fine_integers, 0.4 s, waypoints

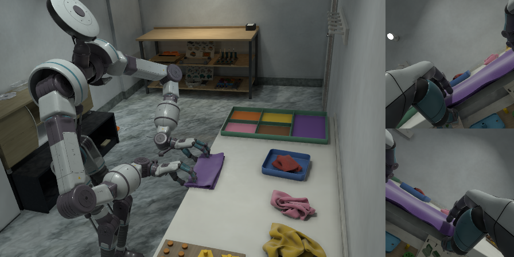R 546 -74 13, 73 -6 -68, 68 -6 73, 39, tips 21 28 154, 30 88 154, 6 88 155. L 571 152 11, 73 -6 -68, -68 6 -73, 39, tips 21 -28 153, 29 -87 154, 6 -88 154. Base. Camera 917 -1452 1024, -21 87 -45, 98 20 -7
54586,-7353,1256,18034,16443,7234,3944,2085,2813,15364,2978,8804,15439,572,8789,15456,57144,15177,1102,-16644,18231,-7874,3926,2117,-2811,15343,2949,-8743,15441,570,-8811,15432,0,0,0

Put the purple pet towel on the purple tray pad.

54144,-7367,1549,18034,16440,7235,0,2488,6375,14260,2976,6712,14905,574,7561,15115,56677,15227,1496,-16641,18240,-7857,0,2409,-6305,14342,2948,-6571,14911,572,-7587,15118,-2,2,1
